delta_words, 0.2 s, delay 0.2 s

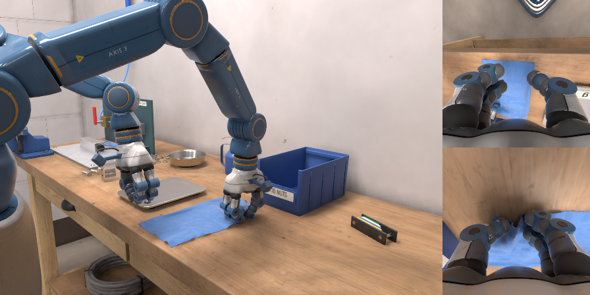R 55 362 853, -2 100 2, -84 -1 -55, 19, tips 0 -21 115, 15 21 117, -15 22 117. L -192 289 793, 14 98 -15, -66 21 72, 30, tips 0 27 116, 15 -26 117, -15 -25 117. Camera 385, 0 23 97, 100 0 0

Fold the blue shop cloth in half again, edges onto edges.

R left 2 down 4 near 2 tipaway 0 close 19t500512494i500490495m500489495 L right 0 tipaway 0 open 1t500500500i500500500m500500500
